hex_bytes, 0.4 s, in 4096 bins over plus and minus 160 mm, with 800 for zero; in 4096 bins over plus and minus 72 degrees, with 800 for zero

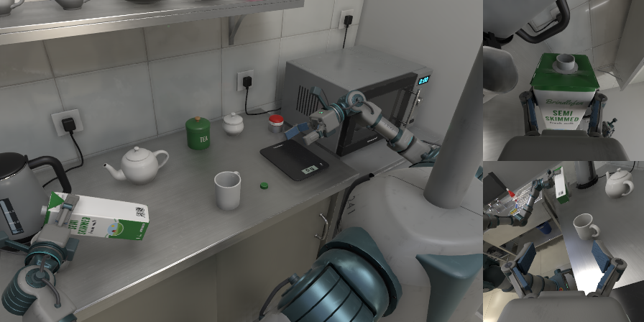R 168 514 832, -82 31 -48, -36 37 86, 96. L -386 566 572, -11 8 99, 39 -91 12, 66. Camera 730, 2 58 81, 100 -3 0

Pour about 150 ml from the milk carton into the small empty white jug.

8008008008008008000007FA7DE7DF7DF80276F6A3
